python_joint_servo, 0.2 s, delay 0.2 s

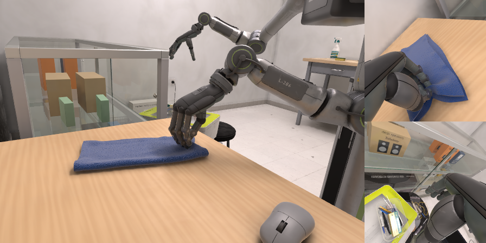R joints 24 42 92 38 -77 8, 687 -495 477, 0 0 -100, 100 0 0, 114, tips 18 -13 147, 25 124 148, 5 125 149, -15 125 145, -33 123 122. L joints -7 5 120 -13 -78 27, 480 349 318, 4 2 -100, -88 -47 -5, 0, tips 21 -53 145, 27 -70 149, 5 -67 148, -15 -64 145, -33 -67 130. Torso joints 805. Camera 371 958 577, 19 -93 -32, -98 -22 5
right.servo_j([0.416, 0.731, 1.601, 0.671, -1.350, 0.142])
right.gripper.move(0.114)
right.move_thumb(0.018, -0.013, 0.147)
right.move_index(0.025, 0.124, 0.148)
right.move_middle(0.005, 0.125, 0.149)
right.move_ring(-0.015, 0.125, 0.145)
right.move_little(-0.033, 0.123, 0.122)
left.servo_j([-0.120, 0.095, 2.094, -0.221, -1.361, 0.479])
left.gripper.move(0.000)
left.move_thumb(0.021, -0.053, 0.145)
left.move_index(0.027, -0.070, 0.149)
left.move_middle(0.005, -0.067, 0.148)
left.move_ring(-0.015, -0.064, 0.145)
left.move_little(-0.033, -0.067, 0.130)
torso.move(0.805)

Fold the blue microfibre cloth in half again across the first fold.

right.servo_j([0.415, 0.731, 1.602, 0.672, -1.350, 0.143])
left.servo_j([-0.063, 0.144, 2.119, -0.161, -1.493, 0.483])
left.move_thumb(0.022, -0.078, 0.131)
left.move_index(0.024, -0.049, 0.141)
left.move_middle(0.005, -0.060, 0.144)
left.move_little(-0.033, -0.066, 0.130)
